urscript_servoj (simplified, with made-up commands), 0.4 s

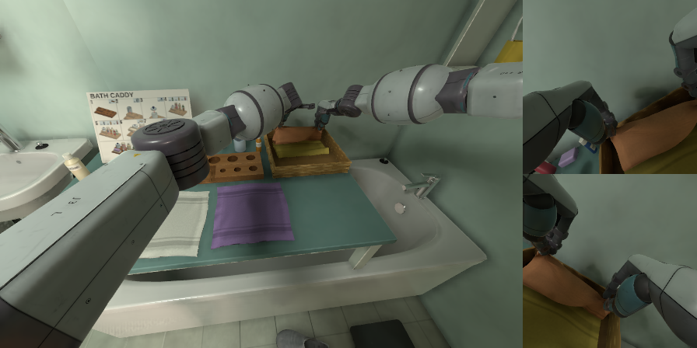R joints -44 139 52 70 62 -22 59, 1031 -367 113, 30 0 -95, 95 1 30, 0, tips 20 47 154, 31 66 155, 5 64 155. L joints 115 -6 -86 40 34 -54 64, 1065 -181 120, 31 1 -95, -95 -2 -31, 0, tips 21 -48 153, 31 -60 154, 5 -59 154. Torso joints 370. Base. Head -6 41. Camera 240 -8 527, 75 -7 -66, -10 -100 0
right: servoj([-0.7650, 2.4190, 0.9052, 1.2240, 1.0862, -0.3825, 1.0252])
right: rq_move(255)
right: set_thumb([0.020, 0.047, 0.154])
right: set_index([0.031, 0.066, 0.155])
right: set_middle([0.005, 0.064, 0.155])
left: servoj([2.0034, -0.0973, -1.4978, 0.7062, 0.5981, -0.9494, 1.1140])
left: rq_move(255)
left: set_thumb([0.021, -0.048, 0.153])
left: set_index([0.031, -0.060, 0.154])
left: set_middle([0.005, -0.059, 0.154])
set_torso([0.370])
set_base([0.000, 0.000, 0.0000])
set_head([-0.0995, 0.7221])

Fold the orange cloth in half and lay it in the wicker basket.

right: servoj([-0.7708, 2.4347, 0.9046, 1.1932, 1.1093, -0.3648, 1.0120])
right: set_thumb([0.026, 0.082, 0.138])
right: set_index([0.029, 0.045, 0.144])
right: set_middle([0.007, 0.051, 0.148])
left: servoj([2.0096, -0.1886, -1.4704, 0.5003, 0.6334, -0.8630, 1.0170])
left: set_thumb([0.025, -0.081, 0.138])
left: set_index([0.028, -0.038, 0.143])
left: set_middle([0.007, -0.049, 0.148])
